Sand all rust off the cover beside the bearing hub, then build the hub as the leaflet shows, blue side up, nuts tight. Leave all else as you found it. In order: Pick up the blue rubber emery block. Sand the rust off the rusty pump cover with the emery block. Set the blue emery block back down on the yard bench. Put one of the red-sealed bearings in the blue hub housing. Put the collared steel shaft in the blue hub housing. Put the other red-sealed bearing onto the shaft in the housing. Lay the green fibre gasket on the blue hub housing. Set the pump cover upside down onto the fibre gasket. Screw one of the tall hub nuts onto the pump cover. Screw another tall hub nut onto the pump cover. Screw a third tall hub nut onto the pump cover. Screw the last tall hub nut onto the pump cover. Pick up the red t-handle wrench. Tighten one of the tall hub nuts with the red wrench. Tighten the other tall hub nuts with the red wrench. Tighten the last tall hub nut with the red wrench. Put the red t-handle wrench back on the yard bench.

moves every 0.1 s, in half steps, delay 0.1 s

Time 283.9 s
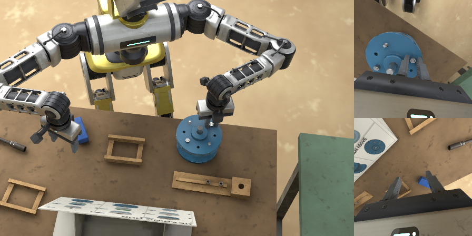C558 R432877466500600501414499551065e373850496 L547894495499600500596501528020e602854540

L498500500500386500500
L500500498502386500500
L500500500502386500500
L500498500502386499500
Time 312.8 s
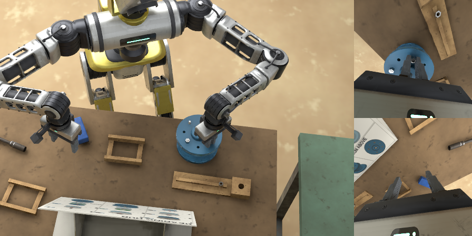C558 R432877466500600501414499551065e372847497 L545893477500600501410500456012e594853528

L500500500500614500500e502492500
L500500500500614500500
L500500500500614500500
L500500500500614502500
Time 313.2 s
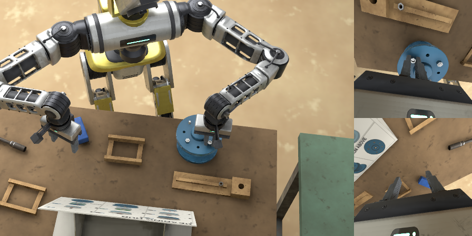C558 R432877466500600501414499551065e372848496 L545893477500600500404500527012e594852528

L498500500500614500500
L498500500500614500500
L498500500500614500500e500496500
L498500500500614502500
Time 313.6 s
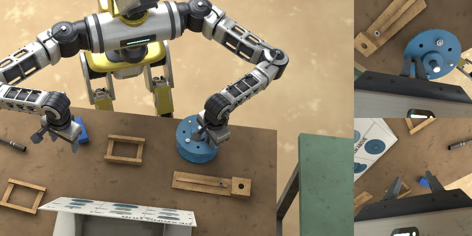C558 R432877465500600501414499551065e372848496 L545893477500600500465500594012e594852528

L498500501500614502500
L498500501500614500500
L498500501500614500500e500496500
L498500501500614500500
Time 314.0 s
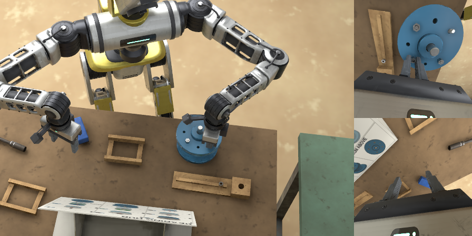C558 R432877465500600501414499551065e372848497 L545893476500600500537500593012e594852528

L498500501502614500500
L498500501502614500500
L500500502500614502500
L500500502500608502500e501498502
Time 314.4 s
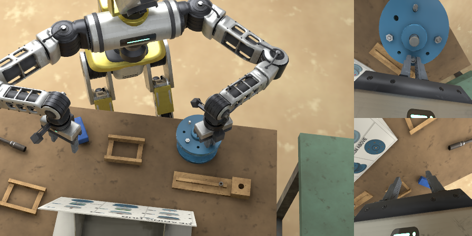C558 R432877465500600501414499551065e372848497 L545893477500600500594500535012e594852528

L500500502500568500500
L500500502500526500500
hold
hold
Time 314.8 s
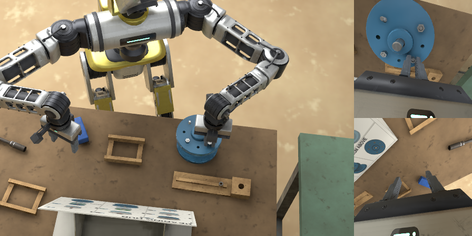C558 R432877465500600501414499551065e372847497 L544893477499600500599500484012e594852528

L500500502502498500514
L500500502502498500508
hold
hold
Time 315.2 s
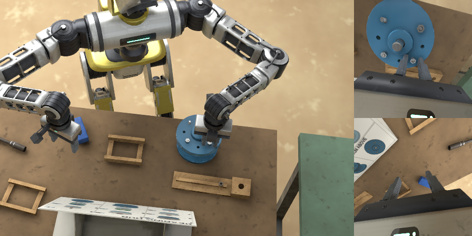C558 R432877466500600501414499551065e372847497 L544893477499600500599501484020e594852528

hold
hold
L500500500500492500500
L500500500500454500500
L500500500500412500500
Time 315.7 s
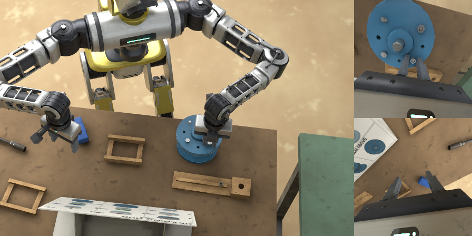C558 R432877466500600501414499551065e372847497 L544893477499600500599501487020e594852528

L500500500500390498500
L500500500500386498500
L500500500500386500500e500498500
L502500500500386500500
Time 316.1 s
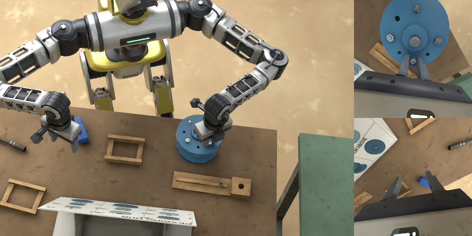C558 R432877465500600501414499551065e372847497 L544893477500600500577500564020e594852528

L502500500500386500500
L500500500500386500500
L500500500500386500500
L500500500500388500500e500496500
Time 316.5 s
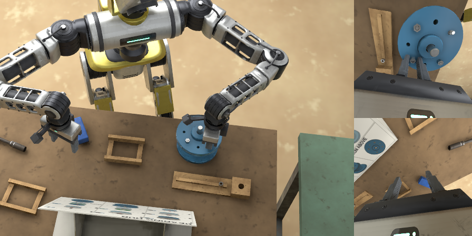C558 R432877466500600501414499551065e372847497 L545893477500600500514500599020e594853528

L500500500502388500500
L500498500502386500500
L500500500500386500500
L500500500500386498500
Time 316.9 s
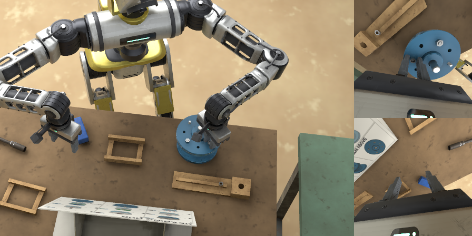C558 R432877466500600501414499551065e372847497 L545893477500600500428500570020e594853528

L500500500500386500500e500498500
L500500500500386500500
L500500502500386500500
L500500502502386500500
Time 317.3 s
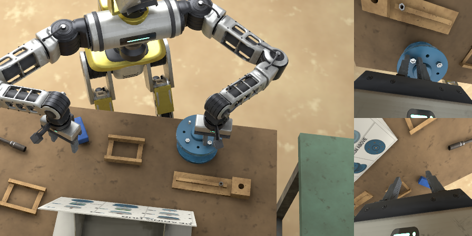C558 R432877466500600501414499551065e372847497 L545893477500600500400500493020e593854528

L500500500500386500500
L500500498500394500500e502498500
L500500500500432500500
L500500500
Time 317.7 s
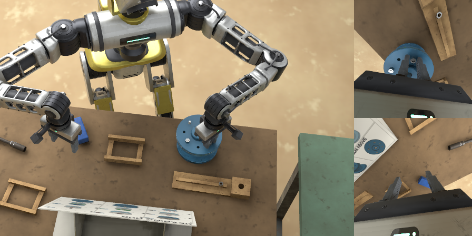C558 R432877466500600501414499551065e372847497 L545893477500600501429500430020e593854528

hold
hold
hold
L500500500500500500480
hold
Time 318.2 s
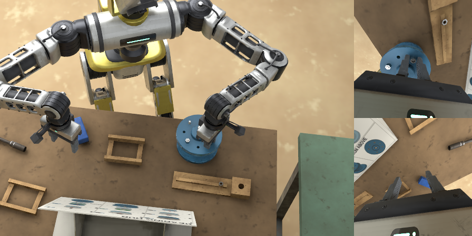C558 R432877465500600501414499551065e372847497 L545893477500600501437500422020e593854528

hold
hold
hold
hold
L500500500500546500500
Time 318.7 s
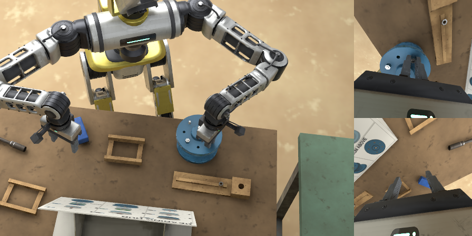C558 R432877465500600501414499551065e372847497 L545893477500600501437500422012e593854528

L500500500500594500500
L500500500500612500500
L500500500500612500500
L500500500500614500500e500492500
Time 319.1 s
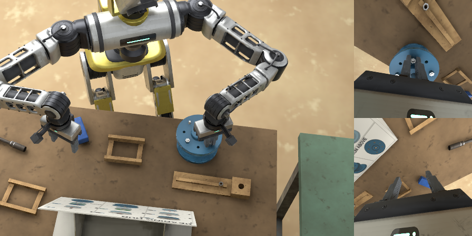C558 R432877466500600501414499551065e372847497 L545893477500600500403500475012e593854528

L500500500500614500500
L500500500500614500500
L500500500500614500500
L498500500500614500500
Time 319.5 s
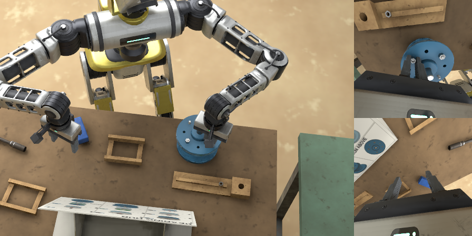C558 R432877465500600501414499551065e372847497 L545893477500600500417500555012e594853528

L498500500500614502500
L498500500500614502500e500494500
L498500500500614500500
L498500500500614500500
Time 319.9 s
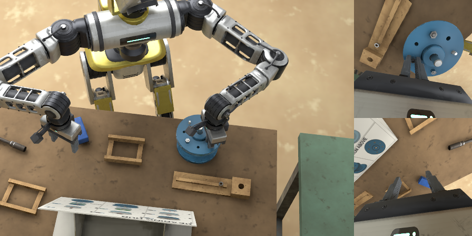C558 R432877465500600501414499551065e372846497 L545893477500600500496500600012e594852528

L500500500500614502500
L500500500500614502500
L498500501500614500500
L498500501500614500500e502494500
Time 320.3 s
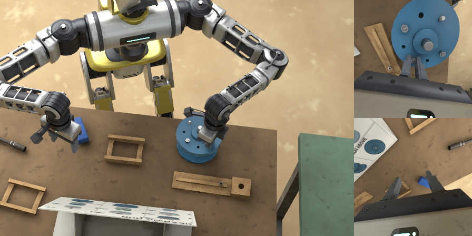C558 R432877466500600501414499551065e372846497 L545893477500600500564500577012e594853528

L498500501500614500500
L498500501500614500500
L498500501500606502500
L498500501500568500500
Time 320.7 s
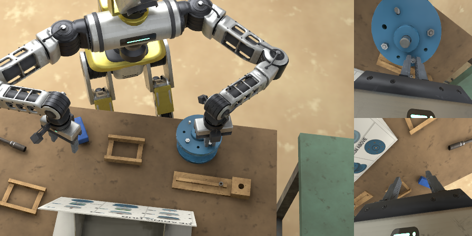C558 R432877465500600501414499551065e372847497 L544893477500600500600500496012e594852528

L500500502500526500500
hold
hold
L500500502502500500514
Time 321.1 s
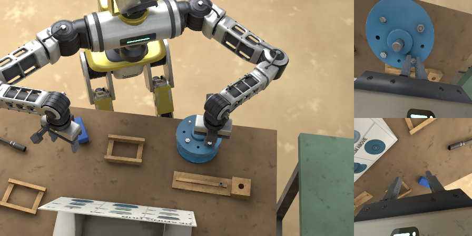C558 R432877465500600501414499551065e372847497 L544893477500600500599500484012e594852528

L500500502502500500508
hold
hold
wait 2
L500500500500492500500
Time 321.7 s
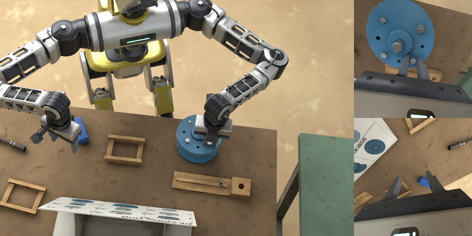C558 R432877466500600501414499551065e372847497 L544893477500600501599501484020e594852528

L500500500500452500500
L500500500500410500500e500496500
L500500500500390500500
L500500500500388500500
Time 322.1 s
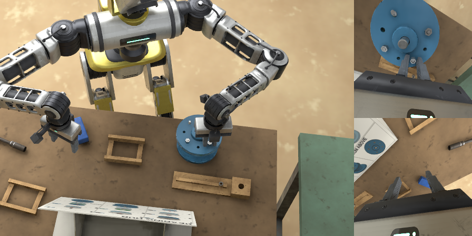C558 R432877465500600501414499551065e372847497 L544893477499600500598501518020e594852528

L500500500500386500500
L500500500500386498500
L500500500500386498500e499496498
L500500500500386500500
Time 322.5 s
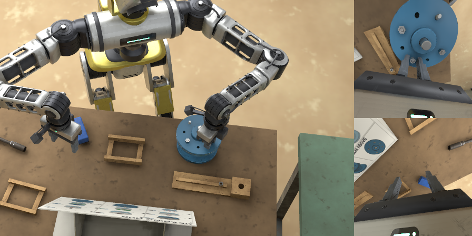C558 R432877466500600501414499551065e372847497 L544893477500600500544500590020e594853528

L500500500500386500500
L500502500500386500500
L500502500500386500500
L500500500500386500500e500498500
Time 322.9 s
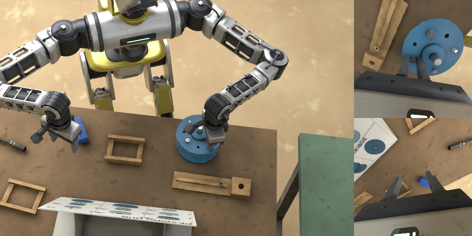C558 R432877466500600501414499551065e372847497 L545893477500600500472500596020e594853528

L500500500502386500500
L500500500502386500500
L500500500500388500500
L500498500500388500500
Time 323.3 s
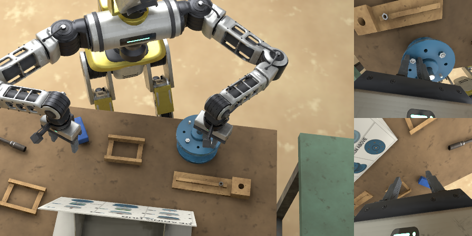C558 R432877465500600501414499551065e372847497 L545894477500600501410500544020e594854528

L500500500500386500500e500498500
L500500500500386500500
L500500500500386500500
L500500500500394500500
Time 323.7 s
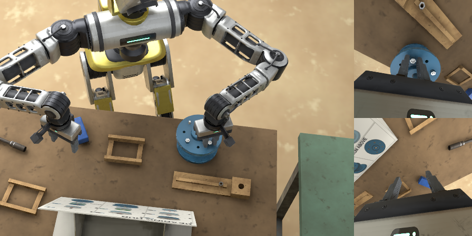C558 R432877466500600501414499551065e372847497 L545893477500600500411500453020e593854528

L500500500500432500500
L500500500500474500500
hold
hold
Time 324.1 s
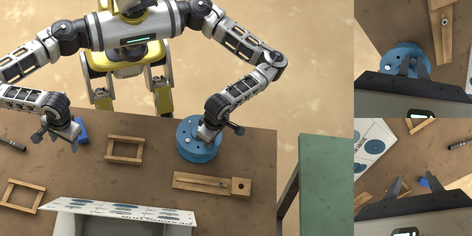C558 R432877466500600501414499551065e372847497 L545893477500600500438500422020e593855528

L500500500500502500480
hold
hold
hold
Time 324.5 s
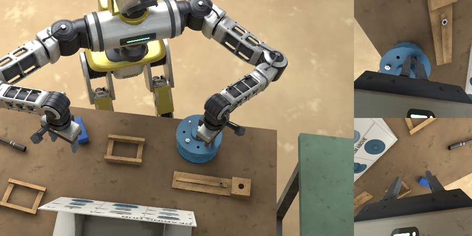C558 R432877465500600501414499551065e372847497 L545893477500600500437500422012e593855528

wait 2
L500500500500546500500
L500500500500592500500e502492500
L500500500500612500500
L500500500500612500500
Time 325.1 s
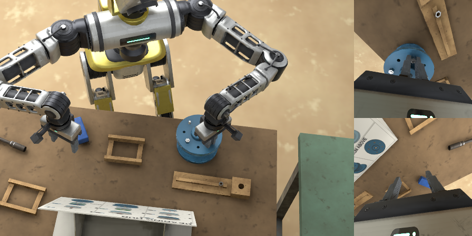C558 R432877466500600501414499551065e372847497 L545893477500600500415500447012e593854528

L500500500500614500500
L500500500500614500500
L500500500500614500500e500494500
L500500500500614500500
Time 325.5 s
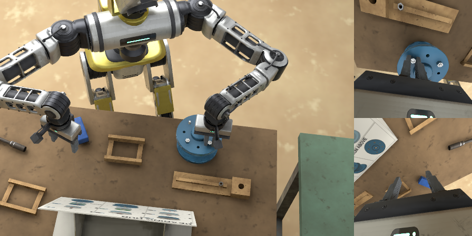C558 R432877465500600501414499551065e372847497 L545893477500600500407500537012e594853528

L498500501500614500500
L498500501500614500500
L498500501500614500500
L498500501500614500500e502494500
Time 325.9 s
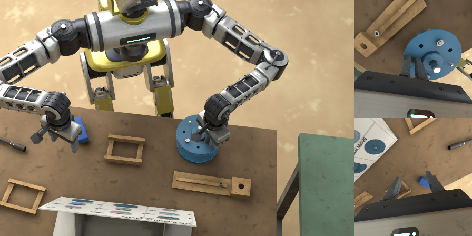C558 R432877465500600501414499551065e372847497 L545894477500600500455500589012e594853528

L498500501500614500500
L498502501500614500500
L500502502500614502500
L500502502502614500500
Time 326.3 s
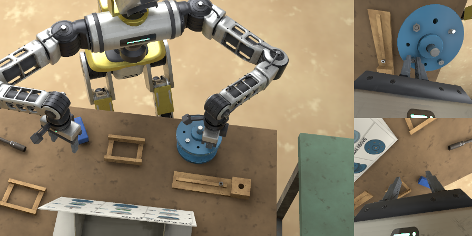C558 R432877465500600501414499551065e372848497 L545894477500600500536500593012e594853528

L500502502502614500500e500494500
L500502502500614500500
L500500502500614500500
L500500502500608500500
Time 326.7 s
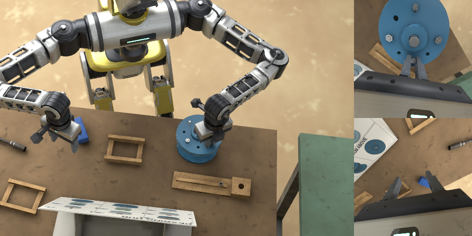C558 R432877465500600501414499551065e372847497 L544894477500600500597500525012e594852528

L500500502500568500500
L500500502502526500500
hold
hold
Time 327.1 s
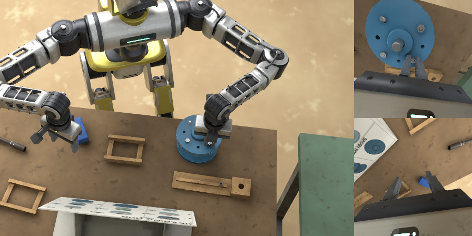C558 R432877465500600501414499551065e372847497 L544894477500600500599500484012e594852528

L500500502500500500514
L500500502500500500508
hold
hold
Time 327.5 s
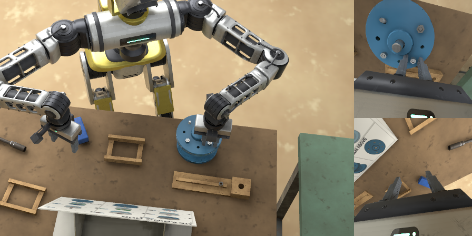C558 R432877466500600501414499551065e372847497 L544894477500600500599500484024e594852528

hold
hold
L500500500500492500500
L500500500500452500500
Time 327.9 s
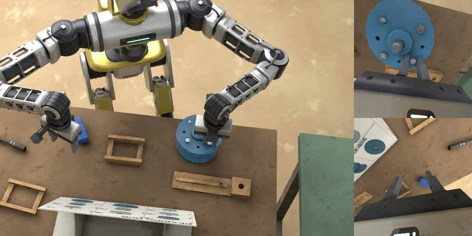C558 R432877466500600501414499551065e372847497 L544894477500600500599500486020e594852528

L502500500500410500500e500496500
L500500500500390500500
L500500500500388500500
L500500500500386500500
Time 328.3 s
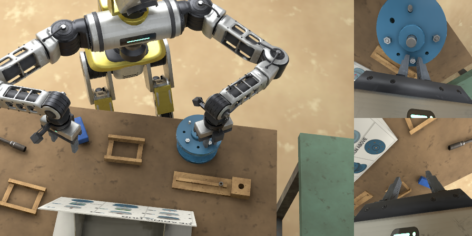C558 R432877466500600501414499551065e372847497 L544894477500600500588501547020e594852528

L500500500500386500500
L500500500502386500500e500498500
L500500500502386500500
L500500500500386500500
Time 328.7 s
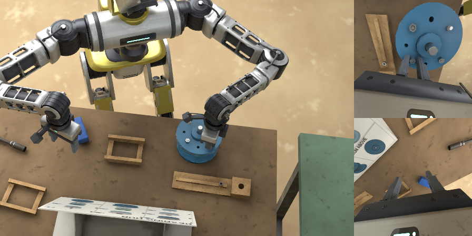C558 R432877465500600501414499551065e372847497 L545893477500600500514500599020e594853528

L500500500500386500500
L500498500500386500500
L500500500500386498500e499496498
L498500500502388499500
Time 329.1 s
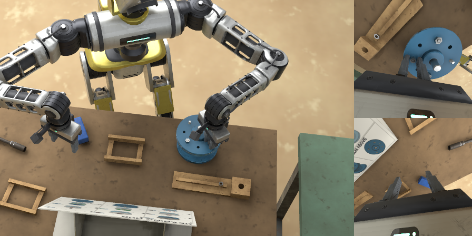C558 R432877466500600501414499551065e372847497 L545893477500600500444500583020e594854528

L498500500500386500500
L500500500500386500500
L500500500500386500500
L500500500500386500500e500498500
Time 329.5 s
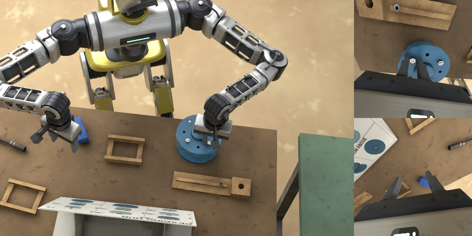C558 R432877466500600501414499551065e372847497 L545893477500600500400500504020e593854528

L500500500500386500500
L500500500500386500500
L500500502500394500500
L500500500500434500500
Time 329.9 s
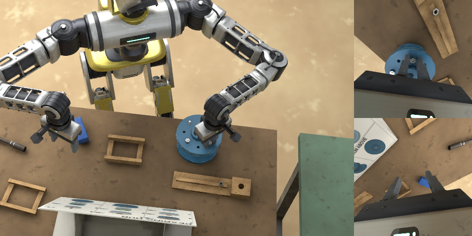C558 R432877466500600501414499551065e372847497 L545894477500600501423501436020e593854528

L502500500500474500500
hold
L500500500
L500500500500502500480
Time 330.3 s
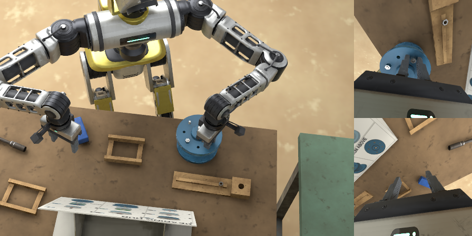C558 R432877466500600501414499551065e372847497 L545894477500600501438501422020e593855528

hold
hold
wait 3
L500500500500546500500
L500500500500592500500e502492500
